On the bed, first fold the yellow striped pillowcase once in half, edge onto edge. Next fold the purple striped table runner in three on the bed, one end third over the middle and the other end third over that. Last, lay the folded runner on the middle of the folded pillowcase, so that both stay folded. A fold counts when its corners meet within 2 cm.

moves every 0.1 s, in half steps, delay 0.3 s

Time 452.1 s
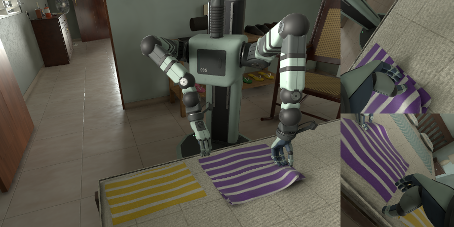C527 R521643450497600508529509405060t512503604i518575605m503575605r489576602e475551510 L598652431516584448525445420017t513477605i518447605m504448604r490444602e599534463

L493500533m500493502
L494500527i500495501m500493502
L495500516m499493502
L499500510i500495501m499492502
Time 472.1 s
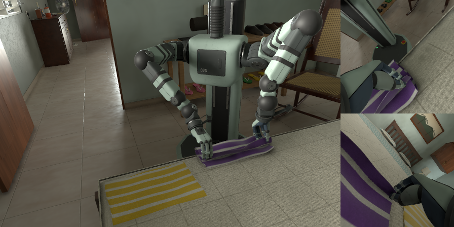C527 R525647442511593465528463411000t513534604i518548606m503546606r489544602e466567511 L590647464524592468523463410001t513470606i518457606m504456606r489456602e610532466

R503496488481502493500t500491500i500510501m499509501r500509500 L503494490482502495500t501504497i500483497m500490499r500488499
R501492490486502495500t500499500i500502501m499501501r500503500 L503492492488502495500t501501498i500489499m500498500r500497500
R502474496494500498500t500499500i500502500m499502500r500503500 L502474496496500498500t500504501i500497502m500498501r500499500
R500452500502500502500t500499500i500501500m500502500r500502500e485466507 L500454500502498502500t500508502i500498502m500494501r500496501
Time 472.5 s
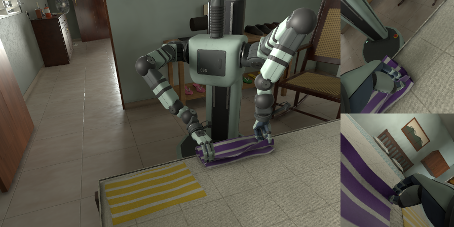C527 R526647438516585450525448419010t512528605i517550605m505550604r489550602e467573510 L591647460527584453518447417002t512468604i517454605m503453605r490452602e606530466

R497446512504500502500t500494500i500506500m500506500r500506500 L497450510504500502500t500512502i500496501m500490500r500491500
R494458521t500491500i500509500m500509500r500509500 L493458519t500513501i500492500m500488500r500489500e512476525
R495478516t500490500i500510500m500509500r500510500 L495476514t500510501i500492500m500491500r500491500
R498492506 L498492506i500495500
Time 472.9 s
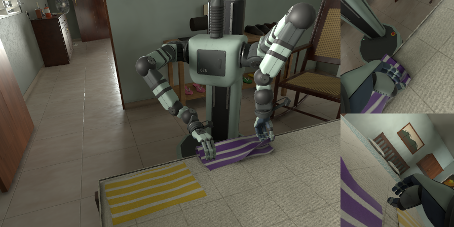C527 R526642436517582446524443421018t512524604i518554605m503555605r489555602e466571510 L591641459528581449517444419015t513473603i517444605m503447605r490446602e607526470

hold
Lt500501500
hold
hold
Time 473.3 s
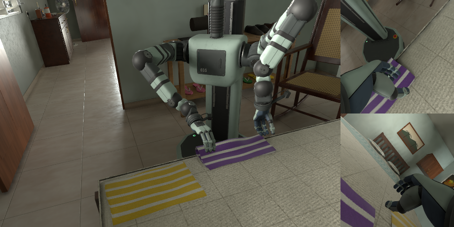C527 R526636439516583447524444421038t512514605i518565605m503564605r489565602e463567512 L591636461527582450517445419039t513486605i517435605m503435605r490435602e609522473

R498498502
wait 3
R496496528498512500500t501499500i500501500m500502500r500501500 L484496521499500492500t500502500i500498500m500498500r500498500
R492494555496524500500 L465494539499500484500
R491492565494528498500t500497500i500503500m500503500r500503500 L458492547499502482500t500503500i500497500m500497500r500497500
R493494563494528498500t500499500i500501500m500501500r500501500 L460492547501502482500t500501500i500499500m500499500r500499500
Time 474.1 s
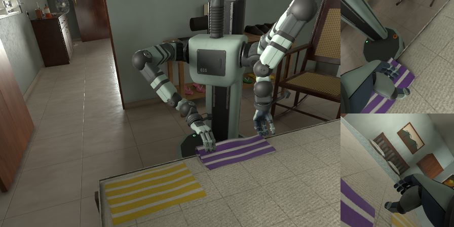C527 R525636439516583447524444421040t512513604i518566605m503565605r489566602e463566512 L590636461527582450517445418040t513487605i517435605m503434605r490434602e608522473

R495498561494526500500t500496500i500503500m500503500r500503500 L464496547499500484500t500503500i500497500m500497500r500497500
R495502561494524500500t500499500i500501500m500501500r500501500 L466500549497500484500t500501500i500499500m500499500r500499500
R491508559494518500500t500495500i500505500m500504500r500504500 L470506549497502488500t500505500i500496500m500496500r500496500
R488512555492512501500m500504500r500504500e634448471 L474512546495504492500i500496500
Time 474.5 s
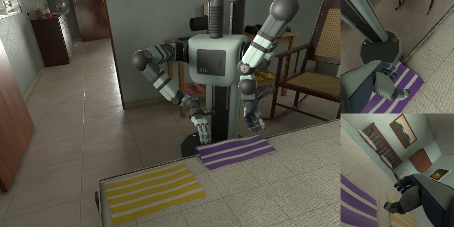C527 R524635449508581442511441420044t513511605i518567605m503568605r489568602e464566512 L584635469536578449510443419044t512489605i517432605m503432605r490432602e591520474

R491506533494508500500e567476491 L486508529498502496500m500497500r500497500
Re496498502 L495502512
Re461504509 L496500502500500500500
Re458506507
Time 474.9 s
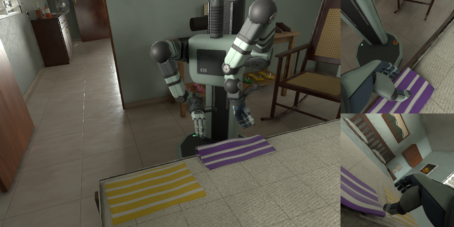C527 R521636463498578437498437422051t513507605i518572605m503571605r489572602e489555505 L576636480543573447502440420052t512493605i518429605m503429605r490428602e575522476

Re460508507
Re464510507
Re467510509
Re470516506
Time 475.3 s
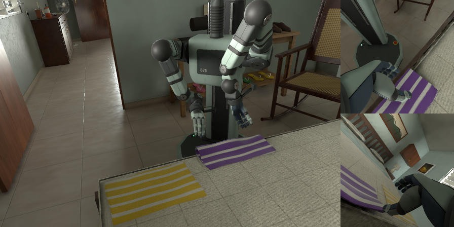C527 R521636464497577436496436423054t512506605i518573605m503573605r489573602e485555505 L575636482544572446501440420054t512494605i518427605m503427605r490427602e573523477

Re470518506
Re472520506
Re472526506
R498502506498500500500t500498500i500502500m500502500r501502500e482526501 L498502506t500502500i500498500m500498500r500498500
